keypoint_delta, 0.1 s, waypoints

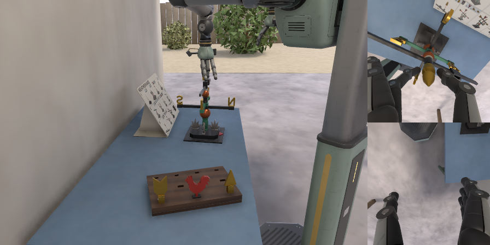R 488 156 1611, 0 100 0, -99 0 16, 126, tips 0 -75 145, 23 74 147, 0 74 147, -23 74 147. L 101 288 1374, 0 100 1, -18 0 98, 33, tips 0 26 145, 23 -99 132, 0 -25 147, -23 -103 128. Base. Camera 609, -1 36 93, 100 2 0

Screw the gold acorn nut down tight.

R500500500m500500500r500500500 L500499500501501496499501505t500499500i500496496m500501500r500501500 B500500500
